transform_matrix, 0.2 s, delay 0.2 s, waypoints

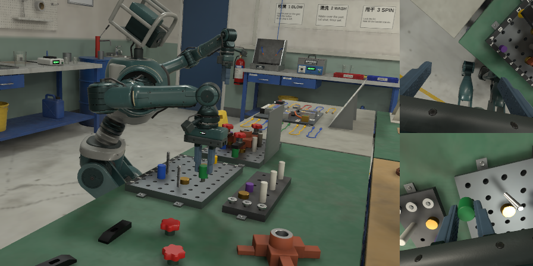R 259 -610 105, 0 0 -100, -88 48 0, 25. L 425 225 264, 0 0 -100, 0 -100 0, 110. Base. Camera 139 -1678 467, 9 97 -24, 99 -8 7
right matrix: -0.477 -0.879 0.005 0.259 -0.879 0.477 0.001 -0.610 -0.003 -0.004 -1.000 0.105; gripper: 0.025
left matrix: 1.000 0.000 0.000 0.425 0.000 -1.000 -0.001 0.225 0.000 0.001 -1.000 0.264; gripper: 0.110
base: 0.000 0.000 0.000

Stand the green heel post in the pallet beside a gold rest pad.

right matrix: -0.477 -0.879 0.001 0.212 -0.879 0.477 0.001 -0.602 -0.002 0.000 -1.000 0.105; gripper: 0.001
left matrix: 1.000 0.000 0.000 0.425 0.000 -1.000 -0.001 0.225 0.000 0.001 -1.000 0.263
base: 0.000 0.000 -0.001
